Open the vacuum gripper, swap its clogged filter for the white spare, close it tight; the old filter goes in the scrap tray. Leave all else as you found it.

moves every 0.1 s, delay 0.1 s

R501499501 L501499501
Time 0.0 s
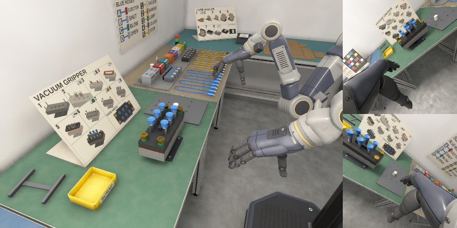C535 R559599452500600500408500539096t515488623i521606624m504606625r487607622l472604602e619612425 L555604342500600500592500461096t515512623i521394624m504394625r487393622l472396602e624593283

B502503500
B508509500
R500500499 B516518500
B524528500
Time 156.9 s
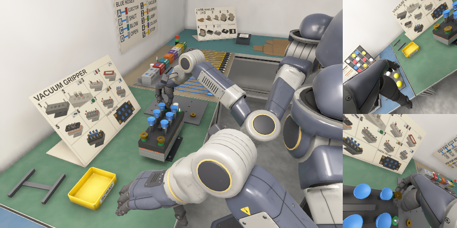C535 R494619437501600500421501561018t516530625i524562626m506563626r490540563l479540557e562597370 L493603312500600500592500461096t515512623i521394624m504394625r487393622l472396602e562593253

R501498501500450501500t500521493l501501498
R501498501499449501500r500500497l501501498e469490533
R501498501499449500500l500500498
R501498501499464501500r500501497l500500498e479491528
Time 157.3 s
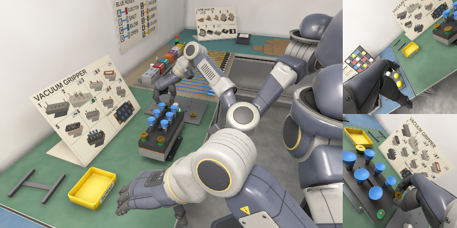C535 R494619437500600501401501489018t517529625i523562625m507562626r490540560l479540555e552596381 L493603312500600500592500461096t515512623i521394624m504394625r487393622l472396602e562593254

R501498501499485501500
Rt499522493i499490497r500501498l500501498
R501498501
hold
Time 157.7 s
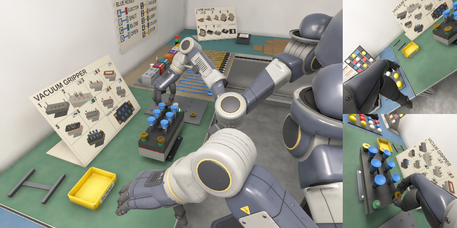C535 R494618437500600500409500458018t517529625i524562626m507562626r490541558l479541552e547594388 L493603312500600500592500461096t515512623i521394624m504394625r487393622l472396602e562593254

Rr500501499l500501499
Rt498520494i498491497m499490496
Rt499509498i499496499m499495499
Rt500499500i500501500m500501500r500499501l500499501
Rt500498500i500502500m500502500
Rt500498500i500503500m501503500
Rt500497500i500504500m500504500
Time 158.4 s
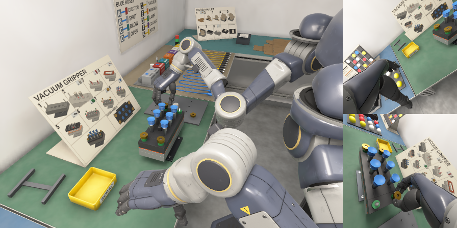C535 R494618437500600500409500458022t517527625i524564626m507564626r490541557l478541552e546594388 L493603312500600500592500461096t515512623i521394624m504394625r487393622l472396602e562593254

Rt499492499i500509499m500508499r500500502l500500502
Rt499495499i500507499r500500504l500500503
Rl500499502
Rt499500500m500501500r500500505l501498504
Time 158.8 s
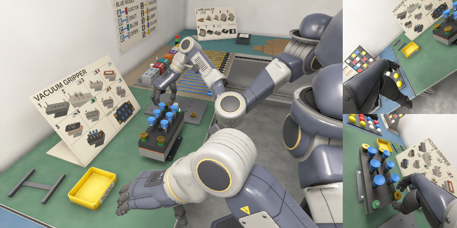C535 R494618437500600500409500458036t516521624i524572625m507572625r490541560l478541554e546593388 L493604312500600500592500461096t515512623i521394624m504394625r487393622l472396602e562593254

Rr500500504
R502500500500515500500r500500504l501499503
R501500500500537500500t499501500l500500502
R501500500500548500500e527504462
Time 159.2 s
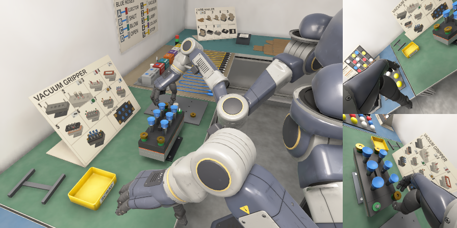C535 R494618437500600500403500475037t516521625i524572625m507573625r490540565l479539558e548594386 L493604313500600500592500461096t515512623i521394624m504394625r487393622l472396602e562593254

R502500500500551500500l500500501
R502500500501551500500
R501500501501550500500
R500500501501549500500
